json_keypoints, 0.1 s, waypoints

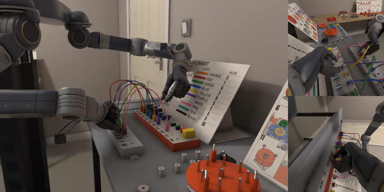R 374 -156 49, 65 43 -63, -49 87 8, 2, tips 11 34 123, 17 58 125, 7 45 63, -10 43 56, -22 42 51. L 513 -13 127, -50 -28 -82, -49 87 0, 9, tips 15 -30 124, 16 -64 126, 6 -44 74, -10 -40 66, -22 -39 60. Base. Camera 554 -814 316, -15 96 -22, 99 15 0
{"right": {"points": [296.1, -206.8, 124.1, 379.6, -165.3, 47.8, 368.6, -145.9, 49.6], "thumb": [11.3, 34.1, 123.1], "index": [16.5, 58.2, 125.4], "middle": [6.7, 44.7, 63.0], "ring": [-10.0, 43.3, 55.5], "little": [-21.8, 41.6, 50.9]}, "left": {"points": [573.0, 20.8, 225.3, 505.9, -0.3, 127.0, 519.9, -25.3, 126.9], "thumb": [15.1, -30.0, 124.2], "index": [15.7, -63.6, 125.6], "middle": [6.4, -43.7, 74.2], "ring": [-9.9, -40.4, 66.1], "little": [-21.6, -39.5, 59.6]}, "base": [0.0, 0.0, 0.000]}

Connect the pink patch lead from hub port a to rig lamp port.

{"right": {"points": [291.6, -206.2, 126.5, 375.6, -165.7, 50.0, 363.6, -144.6, 51.9], "thumb": [12.4, 34.0, 122.6], "index": [16.3, 61.8, 126.0], "ring": [-10.2, 43.6, 55.2], "little": [-21.4, 41.3, 51.4]}, "left": {"points": [572.7, 21.0, 226.2, 506.1, -0.5, 127.8, 520.3, -25.5, 127.8], "thumb": [15.3, -30.8, 124.1], "index": [16.6, -62.7, 125.6], "middle": [6.1, -44.0, 73.8], "little": [-21.4, -39.5, 59.7]}, "base": [-0.4, 0.1, 0.000]}
